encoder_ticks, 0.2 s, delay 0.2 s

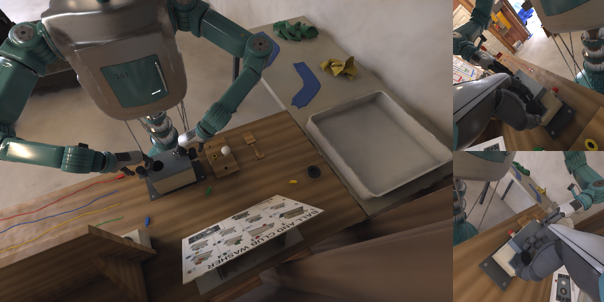R joints 73 42 -80 101 99 -60 -47, 419 -101 171, 0 0 -100, -12 99 0, 39, tips 15 20 124, 24 73 125, 6 74 125. L joints 81 41 -90 98 107 -58 -54, 421 100 171, 0 1 -100, 22 98 1, 38, tips 15 -21 124, 24 -74 125, 6 -73 125. Torso joints 371. Base. Camera 852 53 863, -47 21 -86, 40 92 0
2875,2529,1135,3198,3177,1360,1516,39,15,20,124,24,73,125,6,74,125,2965,2510,1023,3163,3268,1383,1430,38,15,-21,124,24,-74,125,6,-73,125,371,0,0,2048

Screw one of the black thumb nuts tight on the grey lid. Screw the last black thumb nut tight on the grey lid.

2914,2381,1126,2985,3313,1083,1054,39,14,19,124,24,73,125,6,74,125,2953,2596,999,3371,2845,1524,2142,38,15,-20,124,24,-74,125,6,-74,126,370,0,0,2048
